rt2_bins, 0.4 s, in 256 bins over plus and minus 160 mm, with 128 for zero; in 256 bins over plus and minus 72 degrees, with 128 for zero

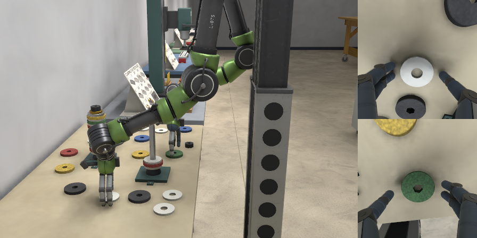R 247 -163 35, -1 1 -100, -6 -100 -1, 95, tips 0 -56 146, 12 55 147, -12 55 147. L 428 230 16, 0 1 -100, 14 -99 -1, 87, tips 0 52 145, 12 -51 147, -12 -52 146. Base. Camera 82 1358 631, 9 -95 -29, -100 -9 -1

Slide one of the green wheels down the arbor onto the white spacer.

0 128 128 120 128 128 128 62 128 128 128 128 128 128 128 128 128 128 128 128 128 128 128 81 128 128 128 128 128 128 128 128 128 128 128 128
